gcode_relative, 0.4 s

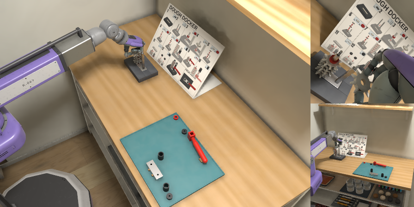R 759 -82 166, 2 -5 -100, 97 -25 3, 15, tips 17 23 104, 17 72 106, 7 33 79, -8 30 72, -17 31 64. Base. Camera 29 -940 1172, 45 44 -78, 70 -71 0

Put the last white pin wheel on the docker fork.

G91 G1 X32.8 Y28.2 Z0.0 A-0.1 B0.2 C-0.2 S0.1
